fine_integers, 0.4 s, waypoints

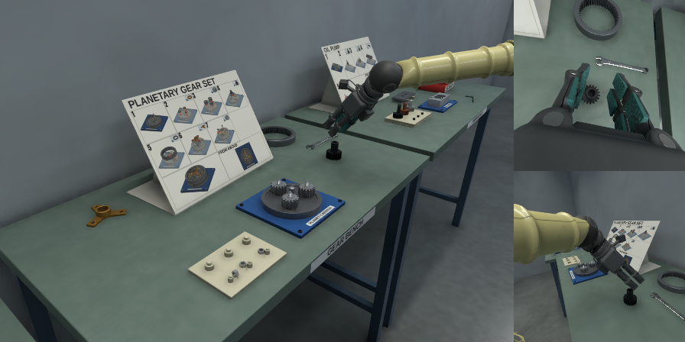R 788 -461 107, 62 -14 -77, -22 -97 0, 42. Base. Camera 292 634 530, 53 -72 -44, -81 -59 0
78770,-46135,10694,28669,-3235,10290,4170,0,0,0

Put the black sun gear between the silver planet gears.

79244,-45657,6250,28652,-3257,10295,4171,6,1,6
